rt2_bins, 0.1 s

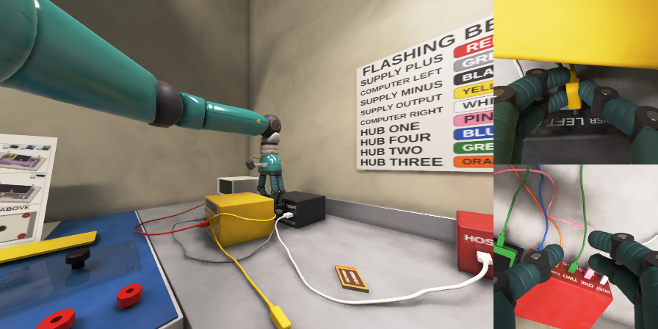R 447 -194 214, 0 0 -100, -21 98 0, 21, tips 0 -19 146, 12 19 147, -12 19 147. L 623 295 70, -1 0 -100, 41 91 0, 5, tips 0 10 143, 12 -12 146, -12 -12 146. Base. Head 36 0. Camera 172 53 187, 81 59 0, 59 -81 0

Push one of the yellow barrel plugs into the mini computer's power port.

0 128 128 128 128 128 128 212 128 128 128 128 128 128 128 128 128 129 134 128 129 128 127 255 128 128 128 128 128 128 128 128 128 128 128 128 128 128
